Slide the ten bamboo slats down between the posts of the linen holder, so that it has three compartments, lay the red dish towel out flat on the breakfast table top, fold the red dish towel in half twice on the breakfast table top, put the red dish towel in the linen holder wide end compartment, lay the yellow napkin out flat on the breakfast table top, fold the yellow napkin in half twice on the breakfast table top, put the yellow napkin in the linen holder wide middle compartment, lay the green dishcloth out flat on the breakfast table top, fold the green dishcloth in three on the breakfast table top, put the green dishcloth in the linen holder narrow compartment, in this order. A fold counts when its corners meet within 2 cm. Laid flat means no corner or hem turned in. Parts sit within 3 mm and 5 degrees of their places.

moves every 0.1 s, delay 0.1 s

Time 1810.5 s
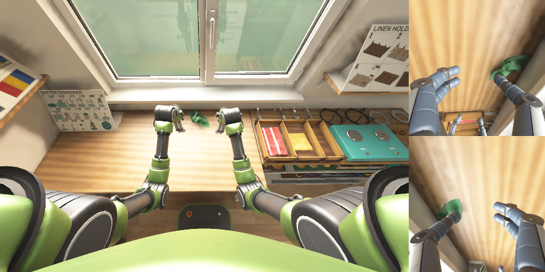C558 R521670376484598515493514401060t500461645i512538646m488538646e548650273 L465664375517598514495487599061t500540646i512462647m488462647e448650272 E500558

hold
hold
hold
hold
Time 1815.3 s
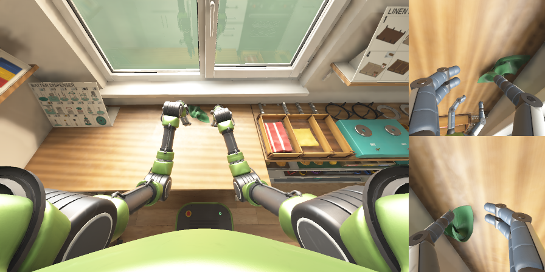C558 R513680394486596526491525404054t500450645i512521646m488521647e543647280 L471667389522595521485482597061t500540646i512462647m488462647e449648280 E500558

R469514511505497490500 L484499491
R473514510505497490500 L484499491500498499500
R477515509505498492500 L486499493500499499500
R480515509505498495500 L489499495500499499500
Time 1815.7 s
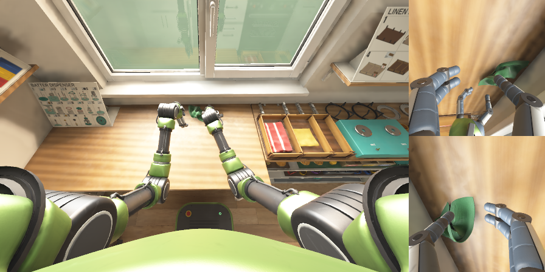C558 R503685398496595530497530405054t500450645i512521646m488521647e538644284 L466667386523595521483483597061t500540646i512462647m488462647e447649277 E500558

R482516508504499497500 L493499497
R484517508504500499500
R486515507504500500500
R489512506
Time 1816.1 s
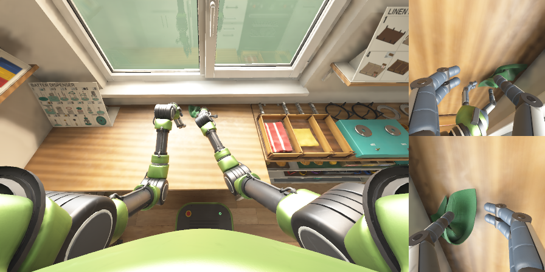C558 R497690401501594534500534406054t500450645i512521646m488521647e534642287 L463667385524595521482484597061t500540646i512462647m488462647e446649276 E500558

R494507506
R497503507502500500500
R499501509
R501500510
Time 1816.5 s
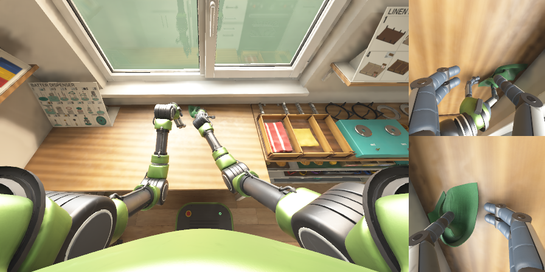C558 R495693403500593537500537407054t500450645i512521646m488521647e532641289 L463667385524595521482484597061t500540646i512462647m488462647e446649276 E500558

R502499512
R502499512
R502499512
R503499511
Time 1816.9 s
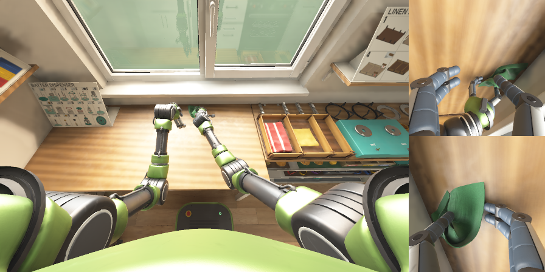C558 R495694407501593538500538407054t500450645i512521646m488521647e531639292 L463667385524595521482484597061t500540646i512462647m488462647e446649276 E500558

R504499509
R506499507
R508498505
R510498504
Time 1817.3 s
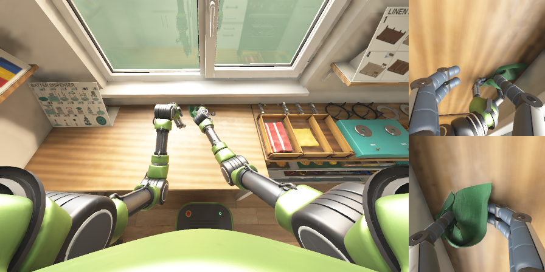C558 R496694410501593538500538407054t500450645i512521646m488521646e531637295 L463667385524595521482484597061t500540646i512462647m488462647e446649276 E500558

R511499503
R511499502
R511499502
R511498501
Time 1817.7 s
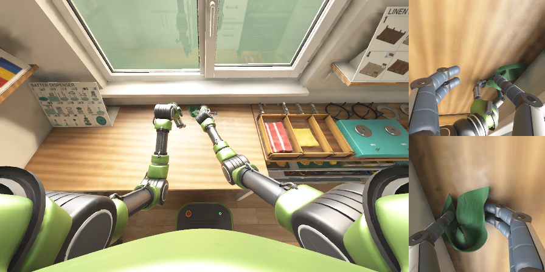C558 R499693412500593538500538407054t500450645i512521646m488521647e532637295 L463667385524595521482484597061t500540646i512462647m488462647e446649276 E500558

R511498500
R511498499
R509499498
R507500498
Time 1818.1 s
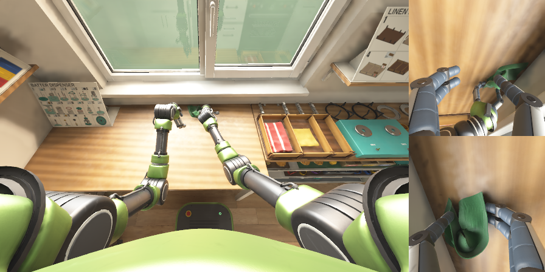C558 R502693412500593538500538407054t500450645i512521646m488521647e534638295 L463667385524595521482484597061t500540646i512462647m488462647e446649276 E500558

R505500498
hold
hold
hold
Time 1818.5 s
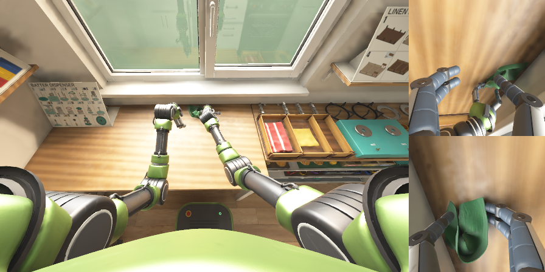C558 R504693412500593538500538407054t500450645i512521646m488521647e535638294 L463667385524595521482484597061t500540646i512462647m488462647e446649276 E500558

R500499499
hold
hold
R501499500
R501499501
R502499501
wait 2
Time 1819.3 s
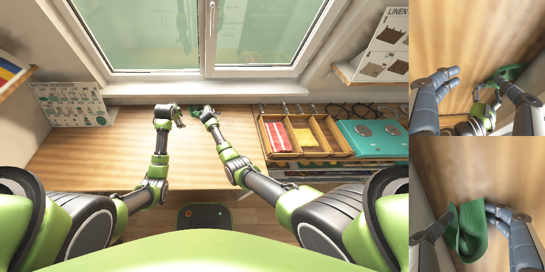C558 R504693412500593538500538407054t500450645i512521646m488521647e535638294 L463667385524595521482484597061t500540646i512462647m488462647e446649276 E500558

hold
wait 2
Rt500521500i500498500m500499500
Rt500519502
Rt500522500
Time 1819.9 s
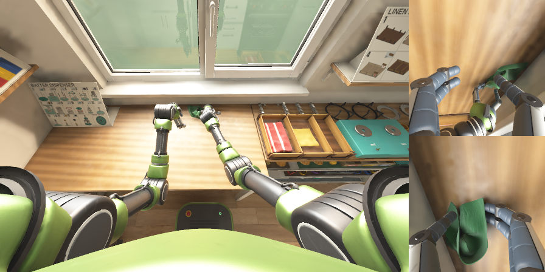C558 R504693412500593538500538407043t500460646i512520646m488521647e535638295 L463667385524595521482484597061t500540646i512462647m488462647e446649276 E500558

Rt500521499m500499500
Rt500521497
Rt500520496
Rt500517496
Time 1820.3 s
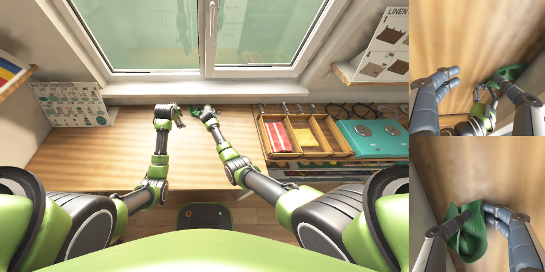C558 R504693412500593538500538407017t500486645i512519646m488520647e535638295 L463667385524595521482484597061t500540646i512462647m488462647e446649276 E500558

hold
hold
R501499500
hold
hold
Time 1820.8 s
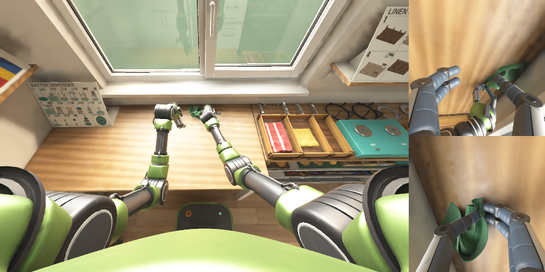C558 R504693412500593538500538407003t500499641i512520646m488520647e535638295 L463667385524595521482484597061t500540646i512462647m488462647e446649276 E500558

hold
R500498494t500496504i500496500m500496500
R500497489t500497504i500495500m500495500
R500498488t500499503m500495500
R500498492t500502501i500495500m500495500
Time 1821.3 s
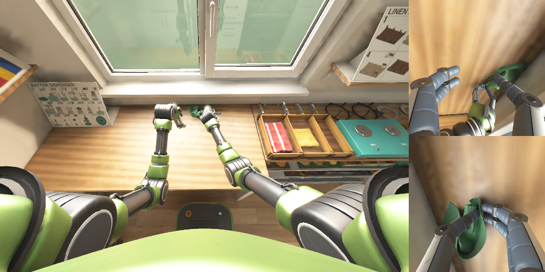C558 R504693411500593538500538407003t500496645i512516647m488516647e535639293 L463667385524595521482484597061t500540646i512462647m488462647e446649276 E500558

Ri500495500m500495500
Ri500495500m500495500
Ri500495500m500495500
Ri500495500m500494500
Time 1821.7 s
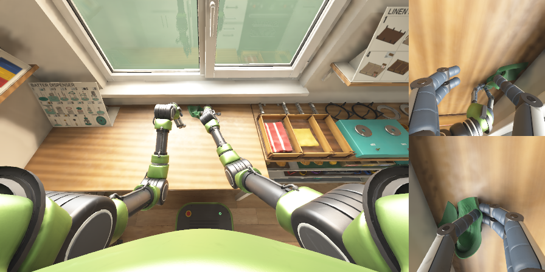C558 R504693410500593538500538407000t500498646i512512647m488512647e535640292 L463667385524595521482484597061t500540646i512462647m488462647e446649276 E500558

Ri500494500m500494500
Ri500493499m500493499
Ri500493499m500492499
Ri500492499m500491499
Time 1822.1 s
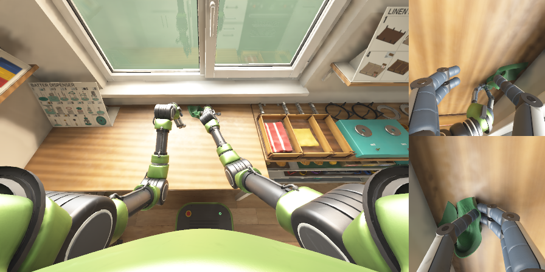C558 R504693410500593538500538407000t500495647i512508648m488509648e535640292 L463667385524595521482484597061t500540646i512462647m488462647e446649276 E500558

Ri500496498m500496498
Rt500516492i500488494m500487493
Rt500527484i500480489m500479488
Rt500533477i500474485m500473484
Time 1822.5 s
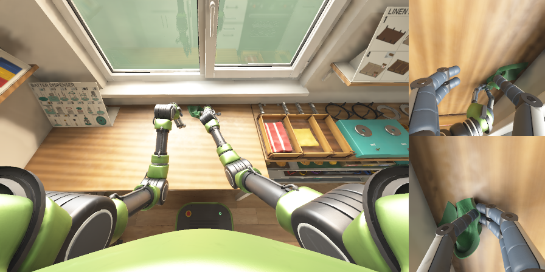C558 R504693410500593538500538407000t500495647i512506647m488506648e535640292 L463667385524595521482484597061t500540646i512462647m488462647e446649276 E500558

Rt500531478m500474485
Rt500529480m500475486
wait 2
R501496497 L498498496
R501492495499500501500 L496497493500499499500
R502487491499500502500 L492496489
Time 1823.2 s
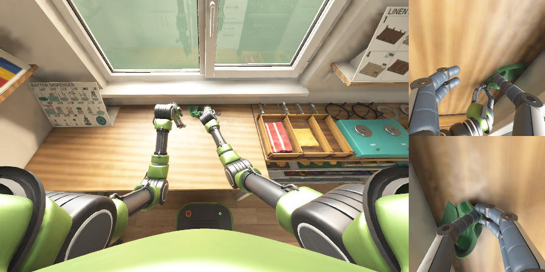C558 R504693410500593538500538407000t500498645i512505647m488505647e535640292 L463667385524595521482484597061t500540646i512462647m488462647e446649276 E500558

R503482488499501503500 L490495486499498498500
R504480484499501503500 L488495484499498498500
R504478482499501504500 L489494483499498498500
R504476480498501504500 L492496481499498497500
